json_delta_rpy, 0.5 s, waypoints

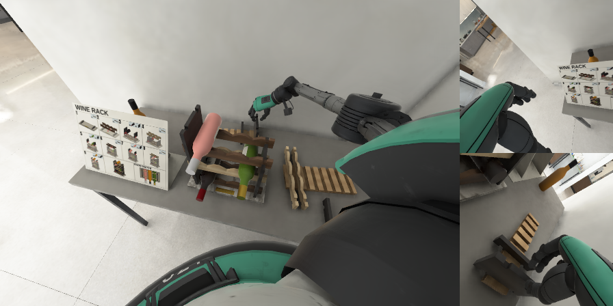R 583 -453 134, 22 -12 -97, 51 86 1, 19, tips 15 30 125, 24 64 126, 6 64 125, -10 41 66, -21 39 60. L 484 355 567, 0 0 -100, -100 0 0, 96, tips 15 12 123, 21 -106 124, 4 -106 125, -13 -107 122, -28 -104 102. Base. Head -27 50. Camera 80 -35 657, 55 -29 -78, -45 -89 1

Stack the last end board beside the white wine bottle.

{"right": {"position": {"x": 1.9, "y": -3.1, "z": -36.4}, "rotation": {"roll": -0.6, "pitch": 0.2, "yaw": 0.0}, "thumb": {"thumb_x": -0.1, "thumb_y": 0.0, "thumb_z": 0.0}, "index": {"index_x": 0.0, "index_y": -0.1, "index_z": 0.0}, "middle": {"middle_x": 0.0, "middle_y": 0.1, "middle_z": 0.7}, "ring": {"ring_x": 0.0, "ring_y": 0.0, "ring_z": 0.2}, "little": {"little_x": -0.4, "little_y": 0.0, "little_z": -0.7}}, "left": {"position": {"x": -0.4, "y": 0.2, "z": 0.1}}, "base": {"forward": 0.3, "left": 0.0, "turn_left": 0.0}, "head": {"pan": 0.1, "tilt": 0.0}}
